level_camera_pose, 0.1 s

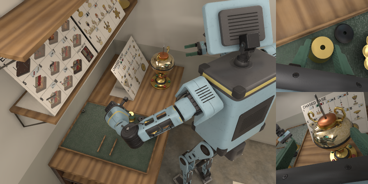R 323 950 1242, -97 25 4, 9 20 98, 110. L -64 1223 908, 48 80 36, 60 0 -80, 43. Base. Camera 1274, -1 74 67, 100 1 0
R581737561403525504509520598110 L484806477548580536560500420043 B500500500

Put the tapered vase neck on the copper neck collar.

L484803477548580536560500420033
